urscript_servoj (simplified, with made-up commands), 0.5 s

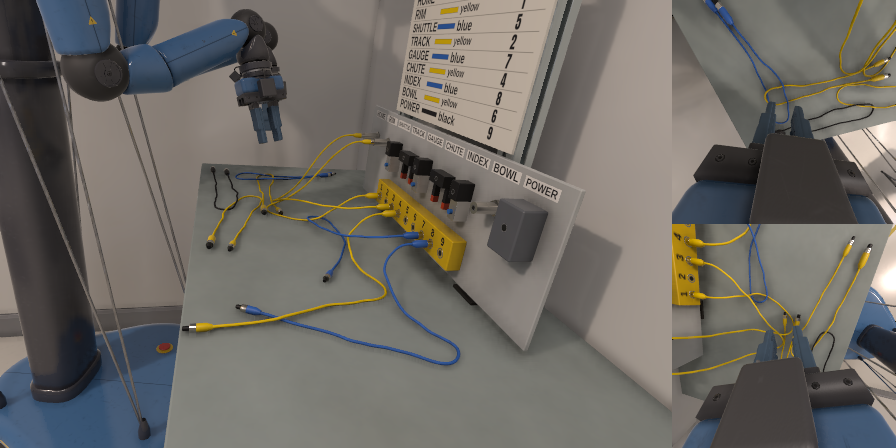R joints -49 5 109 -21 -110 99, 387 27 182, 29 -19 -94, -82 -56 -14, 26. L joints 16 -14 127 5 -105 -28, 359 278 163, 16 -4 -99, -22 -98 0, 25. Torso joints 789. Base. Camera 505 -876 362, 5 92 -38, 99 -1 12
right: servoj([-0.8634, 0.0885, 1.9038, -0.3711, -1.9236, 1.7204])
right: rq_move(185)
left: servoj([0.2866, -0.2507, 2.2251, 0.0893, -1.8259, -0.4812])
left: rq_move(188)
set_torso([0.789])
set_base([0.000, 0.000, 0.0000])

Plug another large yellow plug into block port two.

right: servoj([-0.8779, 0.1863, 1.5668, -0.3571, -1.9057, 2.0443])
left: servoj([0.2904, -0.2513, 2.2249, 0.0918, -1.8253, -0.4834])
set_base([0.000, 0.000, -0.0001])
